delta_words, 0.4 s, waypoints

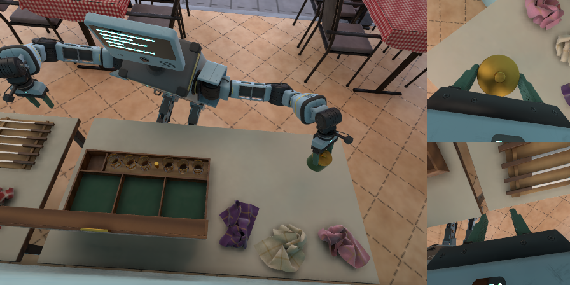R -700 819 641, 0 100 0, -100 0 5, 50. L 532 855 439, 26 91 -34, -80 0 -60, 83. Base. Camera 1022, 5 86 50, 100 -6 0

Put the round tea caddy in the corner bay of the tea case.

R right 0 open 1 L left 147 up 17 away 1 cw 16 close 6 B500500500
